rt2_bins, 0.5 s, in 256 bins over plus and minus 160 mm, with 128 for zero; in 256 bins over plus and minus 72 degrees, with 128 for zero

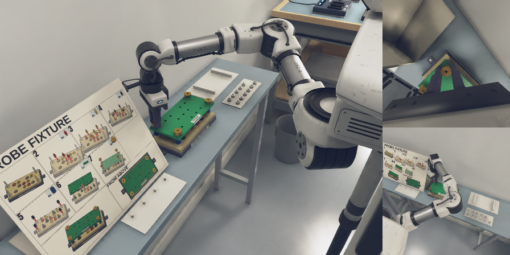R 736 -35 88, 0 0 -100, 85 -53 0, 23. Base. Camera 209 619 710, 41 -68 -61, -86 -51 -1

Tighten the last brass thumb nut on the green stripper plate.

0 128 128 128 128 128 128 168 128 128 128
